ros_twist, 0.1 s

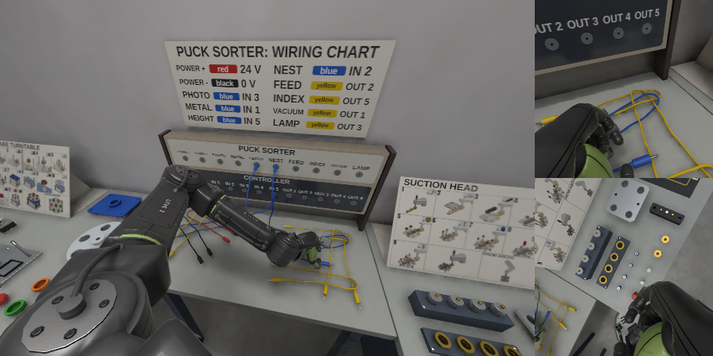R 351 -298 330, -4 87 -49, 37 -44 -82, 14, tips 17 27 106, 17 67 108, 7 43 74, -10 40 66, -21 40 59. L 483 123 36, 21 -48 -85, -91 -40 0, 13, tips 17 -27 107, 17 -67 108, 6 -43 74, -10 -40 66, -22 -39 60. Base. Head 36 35. Camera 93 51 604, 66 48 -57, 59 -81 0

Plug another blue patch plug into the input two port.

right_twist: {linear: {x: 0.000, y: 0.000, z: 0.000}, angular: {x: 0.00, y: 0.00, z: 0.00}}
right_gripper: {position: 0.014}
right_thumb: {thumb_x: 0.000, thumb_y: 0.000, thumb_z: 0.000}
right_index: {index_x: 0.000, index_y: 0.000, index_z: 0.000}
right_middle: {middle_x: 0.000, middle_y: 0.000, middle_z: 0.000}
right_ring: {ring_x: 0.000, ring_y: 0.000, ring_z: 0.000}
right_little: {little_x: 0.000, little_y: 0.000, little_z: 0.000}
left_twist: {linear: {x: 0.027, y: -0.051, z: -0.073}, angular: {x: 0.01, y: 0.00, z: -0.08}}
left_gripper: {position: 0.013}
left_thumb: {thumb_x: 0.000, thumb_y: 0.000, thumb_z: 0.000}
left_index: {index_x: 0.000, index_y: 0.000, index_z: 0.000}
left_middle: {middle_x: 0.000, middle_y: 0.000, middle_z: 0.000}
left_ring: {ring_x: 0.000, ring_y: 0.000, ring_z: 0.000}
left_little: {little_x: 0.000, little_y: 0.000, little_z: 0.000}
cmd_vel: {linear: {x: 0.000, y: 0.000}, angular: {z: 0.00}}
head: {pan: 0.00, tilt: 0.00}
